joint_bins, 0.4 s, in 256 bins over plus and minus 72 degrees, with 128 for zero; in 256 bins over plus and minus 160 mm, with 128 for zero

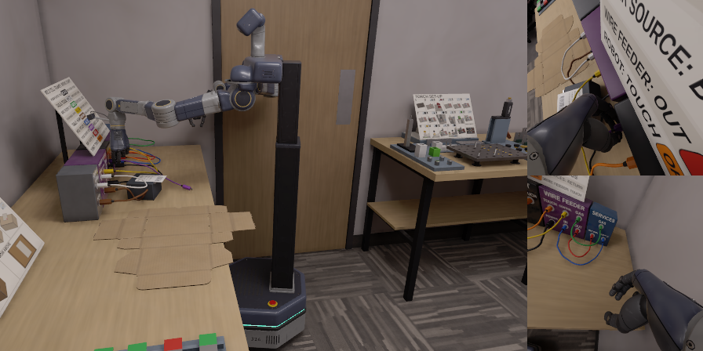R joints 106 77 -96 123 71 -54 28, 380 -331 172, 2 21 -98, 100 -8 0, 29, tips 15 25 125, 24 69 125, 6 69 126, -10 40 66, -21 40 59. L joints 15 79 -80 43 66 -97 141, 631 177 125, 20 -37 -91, 36 -83 42, 8, tips 12 -36 124, 23 -60 126, 6 -58 125, -10 -42 56, -22 -42 51. Torso joints 648. Base. Camera -90 1774 667, 4 -94 -35, -100 -5 2

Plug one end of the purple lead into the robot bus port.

129 128 128 129 128 128 128 77 128 128 128 128 128 128 128 128 128 128 128 128 128 128 128 131 127 128 135 128 126 132 0 128 128 128 128 128 128 128 128 128 128 128 128 128 128 128 128 128 128 128
